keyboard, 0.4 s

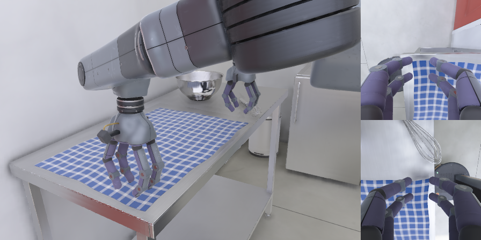R 234 381 1130, 6 99 9, 83 0 -56, 40, tips 22 -30 176, 22 29 176, -22 29 176, -22 -29 176. L -128 382 595, -5 99 -9, -83 0 56, 40, tips 22 30 176, 22 -29 176, -22 -30 176, -22 29 176. Camera 453, -1 35 93, 100 4 0

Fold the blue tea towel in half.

R> a8 f40 w14 L> a14 f40 w5 x1
